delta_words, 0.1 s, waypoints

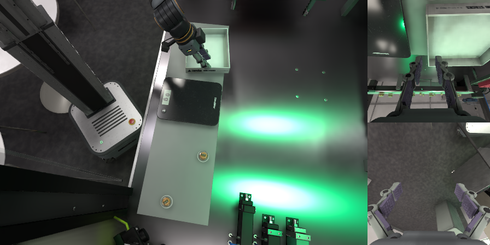R -774 543 -118, 0 100 0, 81 0 59, 106. L 57 640 458, 48 88 -1, 2 0 100, 28. Camera 717, -3 94 33, 100 3 0

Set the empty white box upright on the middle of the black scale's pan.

R right 1 tipaway 0 L right 4 down 40 near 2 tipaway 0
